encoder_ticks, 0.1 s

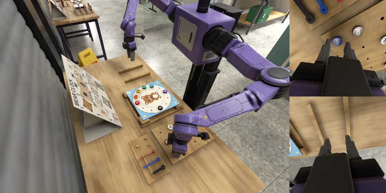R joints 130 27 48 109 99 74 -149, 459 -107 134, 0 0 -100, 17 -99 0, 40. L joints 122 87 45 91 -62 -92 0, 438 548 43, 0 0 -100, -50 -86 0, 37. Torso joints 730. Base. Camera 636 738 646, -21 -65 -73, -95 32 -2
3528,2361,2597,3288,3179,2888,350,40,3435,3041,2562,3083,1348,1002,2049,37,730,0,0,2048

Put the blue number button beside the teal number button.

3528,2361,2597,3288,3179,2888,350,40,3428,3038,2557,3080,1344,1017,2043,37,730,0,0,2048
